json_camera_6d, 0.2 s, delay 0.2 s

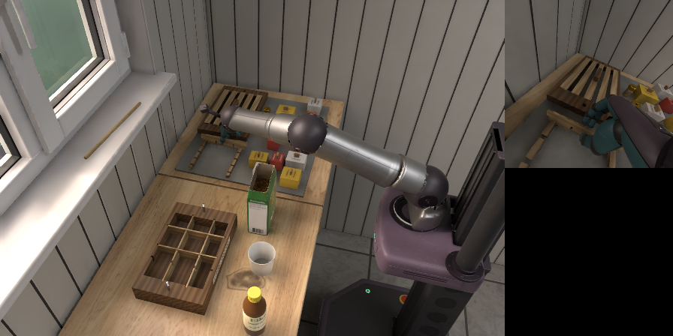R -103 -108 1580, -29 63 72, 29 -66 69, 16, tips 15 31 124, 23 62 126, 6 62 125, -10 40 66, -21 39 60. Base. Camera 1052, -1 -72 -69
{"arm": {"position": [-0.103, -0.108, 1.580], "rotation": [-0.911, -0.413, -0.012, 0.289, -0.659, 0.694], "gripper": 0.016, "thumb": [0.015, 0.031, 0.124], "index": [0.023, 0.062, 0.126], "middle": [0.006, 0.062, 0.125], "ring": [-0.010, 0.040, 0.066], "little": [-0.021, 0.039, 0.060]}, "base": [0.000, 0.000, 0.000]}

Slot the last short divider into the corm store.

{"arm": {"position": [-0.103, -0.108, 1.580], "rotation": [-0.911, -0.412, -0.012, 0.289, -0.659, 0.694], "gripper": 0.003, "thumb": [0.015, 0.038, 0.124], "index": [0.024, 0.053, 0.126], "middle": [0.006, 0.055, 0.125], "ring": [-0.010, 0.040, 0.065], "little": [-0.021, 0.039, 0.059]}, "base": [0.000, 0.000, 0.000]}
